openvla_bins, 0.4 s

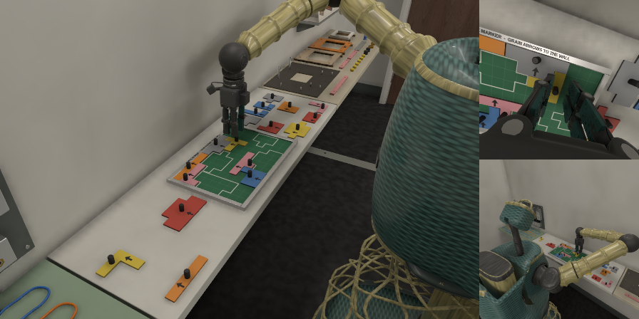R -19 -105 1203, -1 82 57, 47 -50 72, 28. Camera 657, 1 -82 -57

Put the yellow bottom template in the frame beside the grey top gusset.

184 104 139 128 128 128 63
